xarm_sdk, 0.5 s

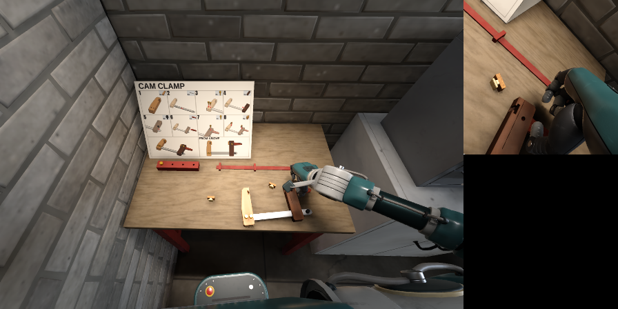R 408 -259 47, -5 -2 -100, 100 3 -5, 18, tips 17 24 107, 17 70 108, 6 43 74, -10 40 66, -21 39 59. Base. Head -5 55. Camera 123 -12 676, 57 -4 -82, -8 -100 0
arm.set_servo_cartesian([408.0, -259.3, 46.8, -177.2, 0.9, 91.5])
arm.set_gripper_position(159)
arm.move_thumb(16.7, 23.8, 106.9)
arm.move_index(17.1, 70.1, 107.6)
arm.move_middle(6.3, 43.3, 74.2)
arm.move_ring(-9.7, 40.5, 66.2)
arm.move_little(-21.5, 39.0, 58.9)
base.move(0.0, 0.0, 0.0)
head.move(-4.7, 55.2)

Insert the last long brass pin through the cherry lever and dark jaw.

arm.set_servo_cartesian([444.0, -138.8, 52.8, -177.6, 0.4, 99.8])
arm.move_thumb(16.6, 23.8, 106.8)
arm.move_index(17.2, 70.4, 108.0)
arm.move_middle(6.3, 43.4, 73.7)
arm.move_ring(-10.0, 40.5, 65.7)
arm.move_little(-21.1, 39.0, 58.6)
